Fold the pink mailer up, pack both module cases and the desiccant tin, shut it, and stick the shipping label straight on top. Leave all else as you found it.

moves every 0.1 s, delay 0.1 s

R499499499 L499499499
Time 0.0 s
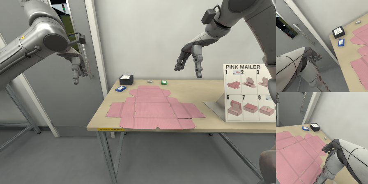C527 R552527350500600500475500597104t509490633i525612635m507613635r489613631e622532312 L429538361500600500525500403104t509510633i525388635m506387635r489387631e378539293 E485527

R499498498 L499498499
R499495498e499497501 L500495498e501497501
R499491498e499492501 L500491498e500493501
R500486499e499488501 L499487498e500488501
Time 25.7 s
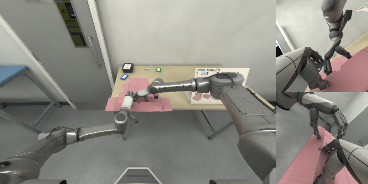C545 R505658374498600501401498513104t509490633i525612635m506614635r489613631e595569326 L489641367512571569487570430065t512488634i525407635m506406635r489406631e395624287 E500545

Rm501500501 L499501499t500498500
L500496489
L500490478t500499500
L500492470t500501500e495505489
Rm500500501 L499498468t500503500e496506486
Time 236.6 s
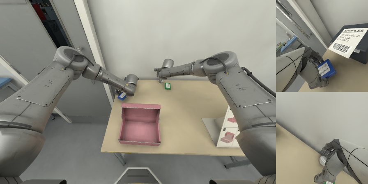C545 R554639431500600500503500600076t511505634i525597635m506597635r489597631e585551330 L467651390500600500587500451051t513483634i525416635m507416635r489416631e431548334 E500545

R520499492501503500500e510498497 Lt500477496 B500500514
R522499491500503500500 Lt500477496 B500500515
R524498491500503500500 Lt500477496 B500500517
R525499490500504500500 Lt500477496 B500500518
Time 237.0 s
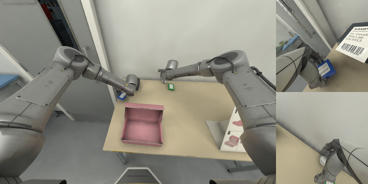C545 R562639429500600500507500600076t511505634i525597635m506597635r489597631e591549328 L467651390500600500587500451051t513483634i525416635m507416635r489416631e431548334 E500545

R528499489500504500500 Lt500477496 B500500520
R529499488500504500500 Lt500477496 B500500521
R530498487500504500500 Lt500477496 B500500522
R531499486500504500500e517497491 Lt500477496 B500500523
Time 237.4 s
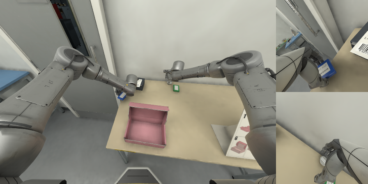C545 R574639425500600501513499599076t511505634i525597635m506597635r489597631e600548324 L467651390500600500587500451051t513483634i525416635m507416635r489416631e430548334 E500545

R532499485500504500500e516497492 Lt500477495 B500500524
R533499485500505500500 Lt500477495 B500500524
R534499484499505500500 Lt500477496i499511499m500507499 B500500524
R534499483499505500500 Lt500477496 B500500525
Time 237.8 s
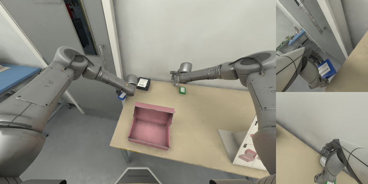C545 R587640419500600500519500598076t511505634i525597635m506597635r489597631e609546319 L467651390500600500587500451051t513483634i525416636m507416635r489416631e431548334 E500545

R534498482500505500500 Lt500477495 B500500526
R534498481500505500500e517498488 Lt500477495i499512498 B500500526
R534499481500505500500e515496488 Lt500477495 B500500526
R533499481500505500500 Lt500478496m500508498 B500500526
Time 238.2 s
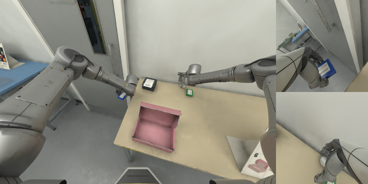C545 R604639412500600501527499596076t511505634i525597635m506597635r489597631e619544311 L467650390500600500587500451051t513482634i525416636m507416636r489415631e431547334 E500545

R532498480500505500500 Lt500478496 B500500526
R532499479500505500500 Lt500478495r499503500 B500500526
R531499479499505500500 Lt500477495 B500500525
R530499479499505500500 Lt500477495 B500500524
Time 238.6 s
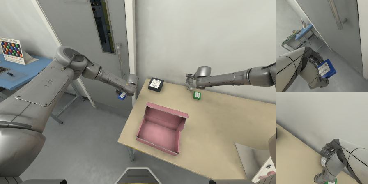C545 R615639405500600500533500594076t511505634i525597635m506597635r489597631e626543305 L467650390500600500587500451051t513483634i525416636m507416635r488416632e430547334 E500545

R529498480500504500500 Lt500477495 B500500524
R528499480500504500500 Lt500478496 B500500523
R526499480500504500500e509496489 Lt500478496 B500500522
R524499480500504500500e509498489 Lt500477495 B500500521
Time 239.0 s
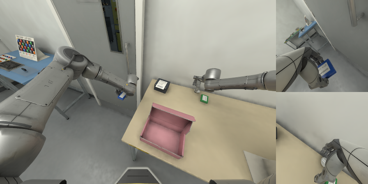C545 R628639396500600500539500592076t511505634i525597635m506597635r489597631e632542296 L467651390500600500587500451051t513483634i525416636m507416635r488416632e431548334 E500545

R522498481500504500500e509499488 Lt500477495 B500500520
R521499482500504500500e507500491 Lt500477495 B500500519
R519499483500503500500e506498491 Lt500477496r501503499 B500500517
R517499484500503500500e506501492 Lt500477496m499508498 B500500516
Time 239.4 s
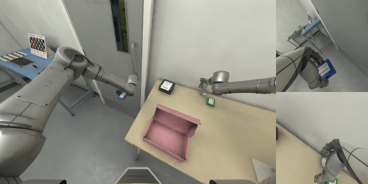C545 R636639390500600501543500590076t511505634i525597635m506597635r489597631e636540291 L467651390500600500587500451051t513483634i525416636m507416635r488416632e430548334 E500545

R516499485500503500500 Lt500477496 B500500514
R514498487500503500500 Lt500477495 B500500513
R512498488 Lt500477495 B500500511
R509499490500502500500 Lt500477496 B500500510
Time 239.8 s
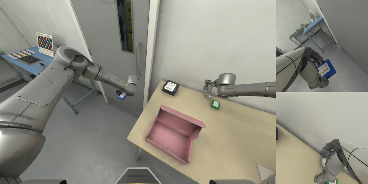C545 R642639385500600501547500588076t511505634i525597635m506597635r489597631e639540287 L467651390500600500587500451051t513483634i525416636m507416635r489416631e430548334 E500545

R507499492 Lt500477496 B500500508
R505499493 Lt500477496 B500500506
R503499495 Lt500477495 B500500504
R502499496500501499500 Lt500477495
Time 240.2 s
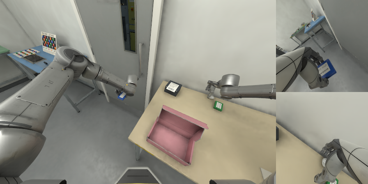C545 R645639383500600501548500588076t511505634i525597635m506597635r489597631e640540284 L467651390500600500587500451051t513483634i525416636m507416635r489416631e430548334 E500545

Lt500477496
Lt500477496
Lt500477496
Lt500477495
Lt500477495
Lt500477495
Lt500477496
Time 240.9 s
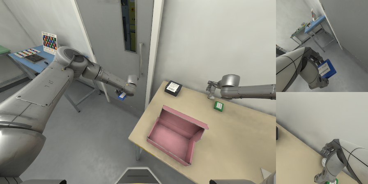C545 R645639383500600500548499588076t511505634i525597635m506597635r489597631e640540284 L467651390500600500587500451051t513483634i525416636m507416635r489416631e430548334 E500545

Lt500477496
Lt500477496
Lt500477496
R499498498500499500500 Lt500477495
R503498495500492500500 Lt500477495r499502500
R507498491500485500500 Lt500477495
R509498488500481500500 Lt500477496
R509498488500481500500 Lt500477496
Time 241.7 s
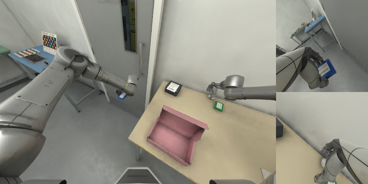C545 R648639380500600500533500595076t511505634i525597635m506597635r489597631e642539281 L467651390500600500587500451051t513483634i525416636m506416635r488416631e430548334 E500545

R508498489500481500500 Lt500477496
R508498489500481500500 Lt500477495
R508498489500480500500 Lt500477495
R508498490501481500500e487484518 Lt500477495
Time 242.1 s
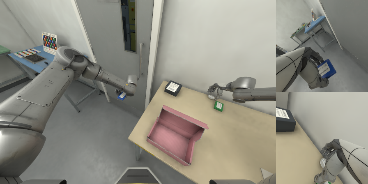C545 R651639376500600500505500600076t511505634i525597635m506597635r489597631e641534281 L466651390500600500587500451051t513483634i525416636m506416635r488416631e430548334 E500545

R510496490501481500500e492495513 Lt500477496
R508498488499481500500e497505508 Lt500477496r501503500
R509500485498481501500e499510506 Lt500477496
R508500487499481501500e500514506 Lt500477495
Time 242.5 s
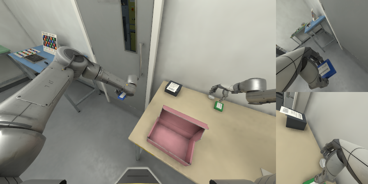C545 R656639372501600501478500598076t511505634i525597635m506597635r489598631e640534283 L467651390500600500587500451051t513483634i525416636m506416635r489416632e430548334 E500545

R508499488500481500500e501516504 Lt500477495
R508498488500481500500e501517504 Lt499477495
R509498488500481501500e501521505 Lt499477496
R509498489499480501500e499524506 Lt499477496
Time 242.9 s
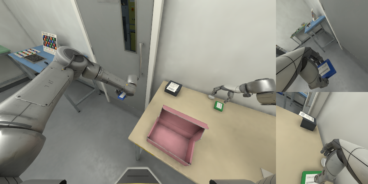C545 R659638368500600501452499588076t511505634i525597635m506597635r489598631e641539283 L467651390500600500587500451051t513483634i525416636m506416635r489416632e430548334 E500545

R509499489499481500500e499526507 Lt499477496
R508499489500481500500e498526508 Lt499477495
R508499489500481500500e497530510 Lt499477495
R508498489500482500500e496530511 Lt499477495
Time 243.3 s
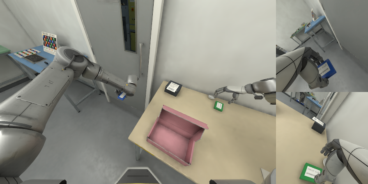C545 R664638364500600501427500569076t511505634i525597635m506597635r489598631e641547284 L466651390500600500587500451051t513483634i525416636m506416635r489416632e430548334 E500545

R504498492499489500500e496523509 Lt499477496
R501498496 Lt499477496
Lt499477496
R498498499500500500500 Lt499477495
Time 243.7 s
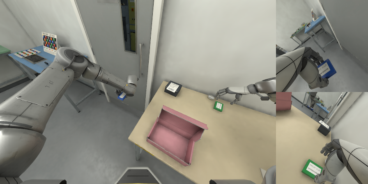C545 R665639362500600500423500564076t511505634i525597635m506597635r489598631e641553285 L466651390500600500587500451051t513483634i525416636m506416635r489416632e430548334 E500545

R498498499 Lt499477495
Lt499477495
Lt499477496
Lt499477496
R498498498 Lt499477496
R497497499 Lt499477495
